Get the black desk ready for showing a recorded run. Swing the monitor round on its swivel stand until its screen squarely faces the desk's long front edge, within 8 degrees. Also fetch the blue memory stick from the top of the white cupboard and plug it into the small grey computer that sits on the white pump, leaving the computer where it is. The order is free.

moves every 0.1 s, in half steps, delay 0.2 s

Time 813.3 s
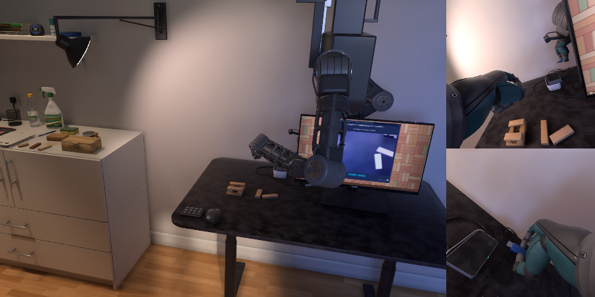C521 R603676692500600502513498599006t518532606i519561608m507546563r490543555e685594664 L546660625513593536512534407000t533420594i529390621m505460565r490464563e581618506

R499510504 L522522553500512500500r500499499
R497512503500498497500 L527528571500516500500
R499516501500498497500 L534532584500518500500
R499518504498498496500t500504498 L537534589500520500500
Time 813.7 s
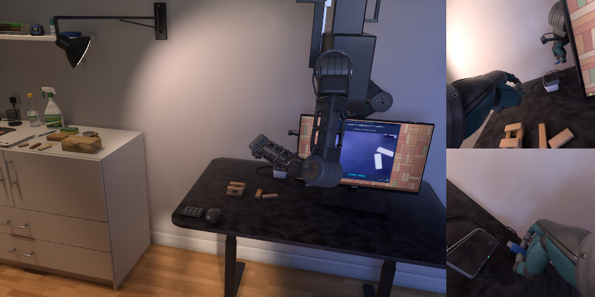C521 R603678692501600502513498599006t518532606i519561608m507546563r490543555e684596664 L549663632515593535506534406000t533422595i529390621m505460564r490462559e579621514

R499518504500498494500 L539536591500522500500
R499520504500498494500 L537538592500522500500
R497524503500500494500 L537538592500522500500
R496524504500500494500 L537536589500522500500e487502600
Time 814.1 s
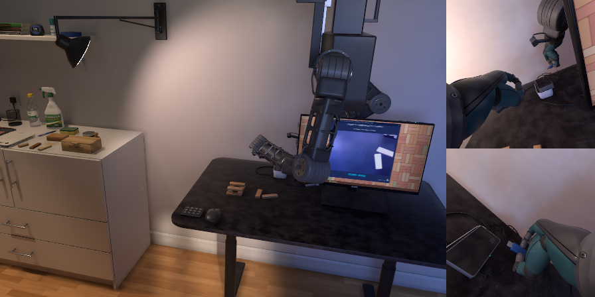C521 R603682693505600502511498599006t518532606i519560608m507546563r490543555e682598665 L557670651520593532491534406000t533422595i529390621m505460564r490462559e574625533

R497524503500498494500 L531532578500522500500
R499522504500498494500 L526528563500522500500
R497522503498498496500 L520524546500516500500
R497520503498498496500 L517524538e492490547
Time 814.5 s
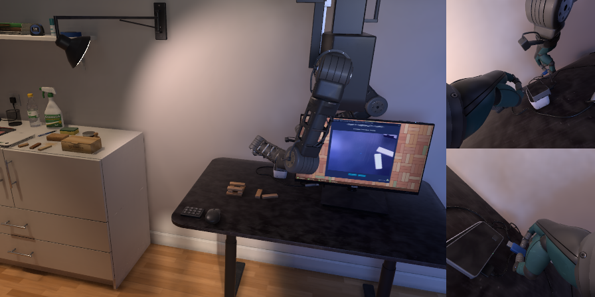C521 R602687694509600502511498599006t518532606i519560608m507546563r490543555e679602665 L565677668525593528476534409000t533422595i529390621m505460564r490462559e570624552

R500518503500498494500 L515526533e487490534
R500516503 L512528528e483488530
R497514503500500497500 L509532522e484488529
R499512501500500497500 L509536517e487488529
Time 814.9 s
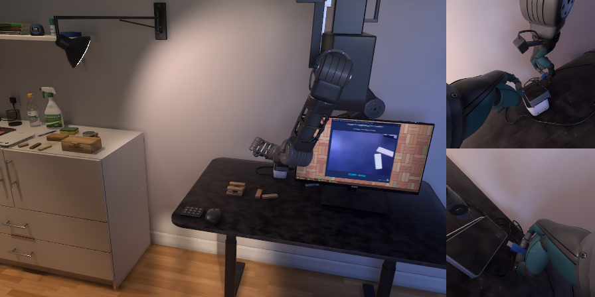C521 R602691694513599501509498600006t518532606i519560608m507546563r490543555e676604665 L568683676527593527471534410000t533422595i529390621m505460564r490462559e567622560

R499510501500498497500 L508540512e490490526
R499508501 L505536510e491490524
R499506501 L503526506e494492519
hold
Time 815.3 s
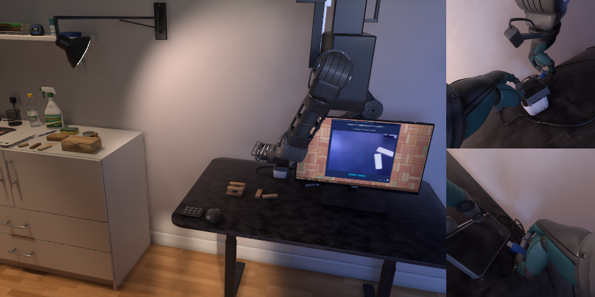C521 R602693695514599501508497600006t518532606i519560608m507546563r490543555e675605666 L570691680527593527471534411000t533422595i529390621m505460564r490462559e565620566

hold
hold
hold
hold
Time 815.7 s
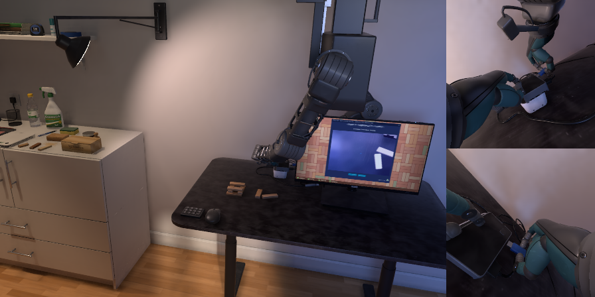C521 R602694695514599501508498600006t518532606i519560608m507546563r490543555e675605666 L570693680527593527471534411000t533422595i529390621m505460564r490462559e565619567

L500502500
L500508500
L500512500
L500512500e496496507
L500514500
L500514500e490494507
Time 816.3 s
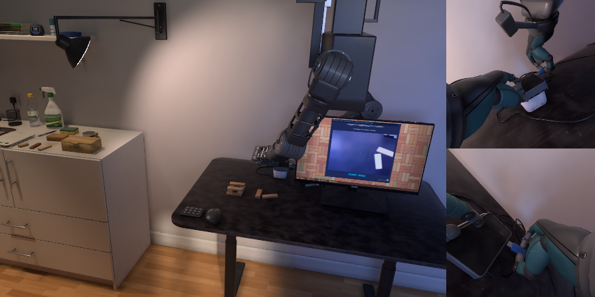C521 R602694695514599501508498600006t518532606i519560608m507546563r490543555e675605666 L570694680527592527471535411000t533422595i529389621m505460564r490462559e565619569

L503514500i498504502
L501516499e490494507
L503516500
Li497507503
